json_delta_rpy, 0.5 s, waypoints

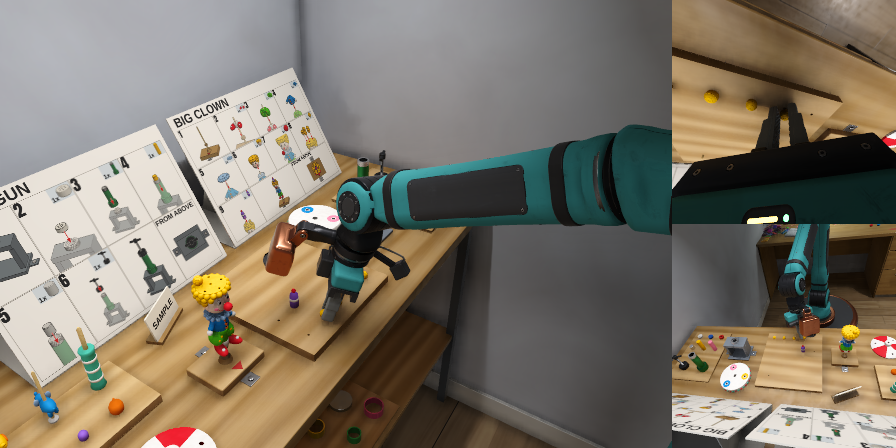R 596 92 22, 19 23 -96, -76 65 0, 13. Camera 50 528 645, 65 -54 -54, -64 -77 -1

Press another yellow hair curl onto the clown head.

{"arm": {"position": {"x": 16.4, "y": 55.1, "z": 117.1}, "rotation": {"roll": -0.2, "pitch": 0.1, "yaw": 5.5}, "grip": 0.09}}
